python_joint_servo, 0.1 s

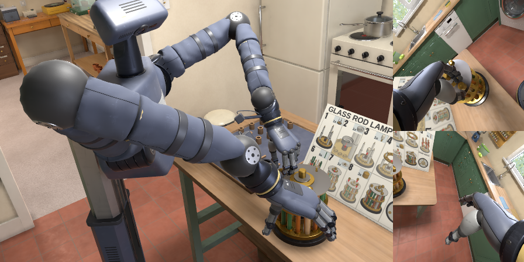R joints 7 136 -21 133 88 -22 48, 413 -372 340, 0 0 -100, 100 0 0, 96, tips 15 -12 123, 21 106 124, 4 106 125, -13 107 122, -28 104 102. L joints 110 28 -127 117 -115 26 -135, 449 8 211, 0 0 -100, -49 87 0, 29, tips 14 -25 124, 24 -69 125, 7 -69 126, -10 -40 66, -21 -39 60. Torso joints 776. Base. Camera 287 -917 892, -8 87 -49, 99 3 -11
right.servo_j([0.117, 2.366, -0.370, 2.314, 1.544, -0.390, 0.834])
right.gripper.move(0.096)
right.move_thumb(0.015, -0.012, 0.123)
right.move_index(0.021, 0.106, 0.124)
right.move_middle(0.004, 0.106, 0.125)
right.move_ring(-0.013, 0.107, 0.122)
right.move_little(-0.028, 0.104, 0.102)
left.servo_j([1.926, 0.482, -2.219, 2.048, -2.013, 0.460, -2.352])
left.gripper.move(0.029)
left.move_thumb(0.014, -0.025, 0.124)
left.move_index(0.024, -0.069, 0.125)
left.move_middle(0.007, -0.069, 0.126)
left.move_ring(-0.010, -0.040, 0.066)
left.move_little(-0.021, -0.039, 0.060)
torso.move(0.776)
base.move(0.000, 0.000, 0.000)

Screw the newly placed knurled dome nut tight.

left.servo_j([1.889, 0.499, -2.156, 2.080, -2.119, 0.581, -2.175])
left.move_thumb(0.015, -0.025, 0.124)
left.move_ring(-0.010, -0.041, 0.066)
left.move_little(-0.021, -0.039, 0.059)
